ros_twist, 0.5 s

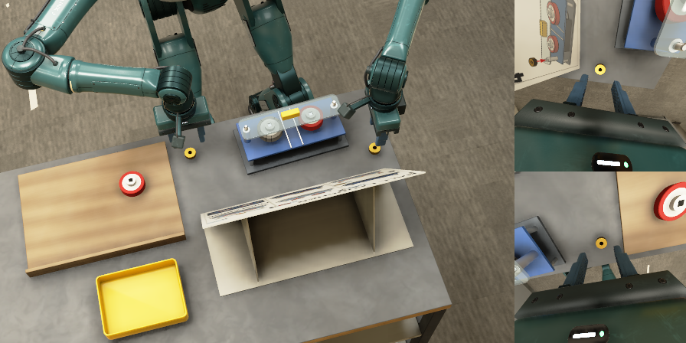R 415 -216 76, 0 0 -100, -16 -99 0, 49. L 572 166 90, 0 0 -100, -97 24 0, 44. Base. Camera 1282 -344 1533, -44 14 -88, 38 92 -4

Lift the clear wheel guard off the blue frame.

right_twist: {linear: {x: 0.002, y: 0.009, z: 0.121}, angular: {x: 0.00, y: -0.01, z: -1.31}}
right_gripper: {position: 0.071}
left_twist: {linear: {x: -0.080, y: -0.124, z: 0.125}, angular: {x: 0.00, y: -0.01, z: -1.49}}
left_gripper: {position: 0.058}
cmd_vel: {linear: {x: 0.000, y: 0.000}, angular: {z: 0.000}}
